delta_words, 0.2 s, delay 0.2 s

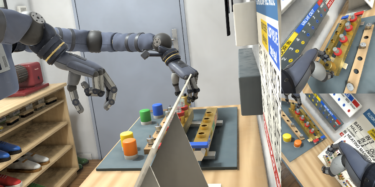R -136 185 796, 1 100 0, 100 -1 8, 46, tips 15 16 124, 24 77 125, 6 77 125, -10 40 66, -21 39 59. L 118 297 1206, 0 100 1, -62 -1 79, 36, tips 15 -22 124, 24 -73 125, 6 -73 125, -10 -43 56, -22 -42 51. Base. Camera 399, -3 21 98, 99 14 0

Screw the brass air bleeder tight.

R near 1 close 1t500500500i500500500m500499500l500500500 L near 1 ccw 33 open 1t500501500i500500500m500499500r500502508l500502505 B500500500
